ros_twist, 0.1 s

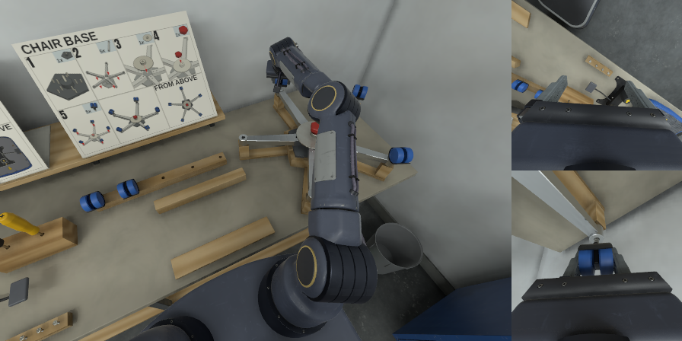R 750 -485 935, 47 -32 -82, 56 83 0, 50. L 228 423 1083, 0 0 -100, -48 88 0, 110. Base. Camera 37 -31 1507, 51 -24 -82, -43 -90 0

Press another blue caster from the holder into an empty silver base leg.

right_twist: {linear: {x: 0.001, y: 0.001, z: -0.011}, angular: {x: 0.00, y: 0.00, z: 0.00}}
right_gripper: {position: 0.040}
left_twist: {linear: {x: 0.000, y: 0.000, z: 0.000}, angular: {x: 0.00, y: 0.00, z: 0.00}}
left_gripper: {position: 0.110}
cmd_vel: {linear: {x: 0.000, y: 0.000}, angular: {z: 0.00}}
